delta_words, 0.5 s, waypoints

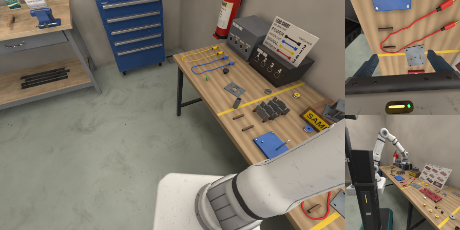R 584 517 172, 8 98 -19, 91 0 42, 110. Base. Head 4 54. Camera 712, 0 81 59, 100 0 0

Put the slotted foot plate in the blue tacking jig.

R right 93 down 34 near 86 tipnear 2 ccw 5 tipright 2 B500500500
